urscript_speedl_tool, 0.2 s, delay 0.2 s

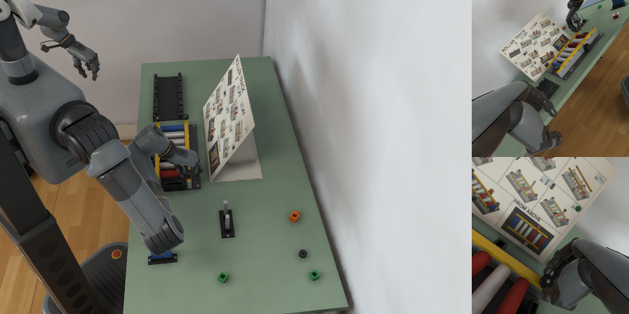R -153 1080 951, -1 100 1, 99 1 10, 16, tips 13 29 123, 25 63 125, 6 60 123, -13 41 58. L -574 977 1377, 1 100 0, -98 1 21, 14, tips 17 -25 124, 25 -67 125, 6 -44 75, -13 -41 66. Base. Camera 1932, 1 72 69, 100 -1 0

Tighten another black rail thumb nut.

speedl(in_tool([-0.003, 0.002, -0.001, 0.00, 0.00, 0.00]), a=5) # right
rq_move(248) # right
set_thumb([0.003, -0.014, 0.003]) # right
set_index([0.002, 0.005, 0.002]) # right
set_middle([0.000, 0.005, 0.000]) # right
set_ring([-0.001, 0.007, -0.004]) # right
speedl(in_tool([0.000, 0.000, 0.000, 0.00, 0.00, 0.00]), a=5) # left
rq_move(217) # left
set_thumb([0.000, 0.000, 0.000]) # left
set_index([0.000, 0.000, 0.000]) # left
set_middle([0.000, 0.000, 0.000]) # left
set_ring([0.000, 0.000, 0.000]) # left
set_base([0.000, 0.000, 0.00])
